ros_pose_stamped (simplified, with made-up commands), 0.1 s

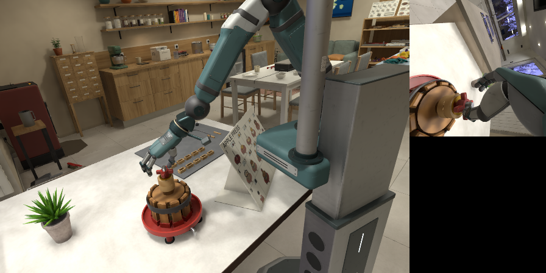R 219 514 244, 39 13 -91, -17 98 7, 56, tips 18 14 124, 24 85 125, 7 85 125. Base. Camera -475 643 656, 83 -36 -42, -43 -90 -9
pose: {position: {x: 0.2189, y: 0.5136, z: 0.2442}, orientation: {x: -0.077, y: 0.975, z: 0.050, w: 0.204}}
gripper: {position: 0.0558}
thumb: {thumb_x: 0.0185, thumb_y: 0.0142, thumb_z: 0.1241}
index: {index_x: 0.0238, index_y: 0.0848, index_z: 0.1253}
middle: {middle_x: 0.0069, middle_y: 0.0851, middle_z: 0.1248}
base: {forward: 0.0000, left: 0.0000, turn_left: 0.000}

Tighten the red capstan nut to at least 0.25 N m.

pose: {position: {x: 0.2227, y: 0.5001, z: 0.2398}, orientation: {x: -0.174, y: 0.935, z: 0.064, w: 0.302}}
gripper: {position: 0.0626}
thumb: {thumb_x: 0.0135, thumb_y: 0.0072, thumb_z: 0.1241}
index: {index_x: 0.0237, index_y: 0.0846, index_z: 0.1253}
middle: {middle_x: 0.0068, middle_y: 0.0849, middle_z: 0.1248}
base: {forward: 0.0002, left: 0.0000, turn_left: -0.001}
